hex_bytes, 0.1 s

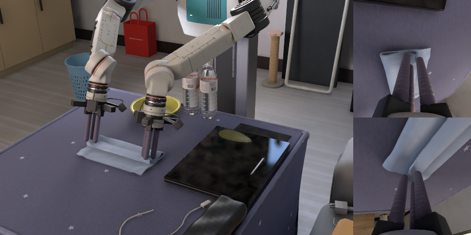R -309 758 1341, -19 93 -30, 81 -3 -58, 18. L -116 758 1226, -19 93 -31, -24 -35 -91, 18. Camera 1460, -2 46 89, 100 4 0

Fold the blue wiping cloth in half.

7F87F1784800800800D8280B812785800800800D86
